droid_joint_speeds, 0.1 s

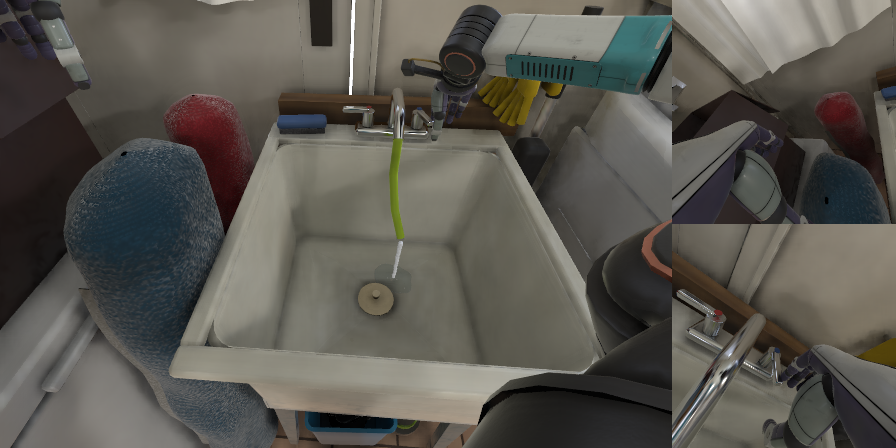R joints 57 93 -59 98 54 -67 72, 454 -622 379, 1 -2 -100, 56 -83 3, 54, tips 15 14 122, 21 83 123, 4 82 123, -13 82 119, -28 83 106. L joints 88 -2 -46 83 33 -115 52, 584 -75 597, 0 0 -100, -100 0 0, 93, tips 15 10 122, 21 -103 119, 4 -105 123, -13 -106 119, -28 -102 98. Torso joints 356. Camera 119 -53 716, 53 -46 -71, -65 -76 0

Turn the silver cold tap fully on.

[0.00, -0.03, 0.01, 0.06, -0.04, -0.05, 0.06, 0.44, 0.000, 0.000, 0.000, -0.001, -0.010, 0.005, 0.000, 0.000, 0.000, 0.000, 0.000, 0.000, 0.000, 0.000, 0.000, 0.00, 0.00, 0.00, 0.00, 0.00, 0.00, 0.00, 0.00, 0.000, 0.000, 0.000, 0.000, 0.000, 0.000, 0.000, 0.000, 0.000, 0.000, 0.000, 0.000, 0.000, 0.000, 0.000, 0.000]
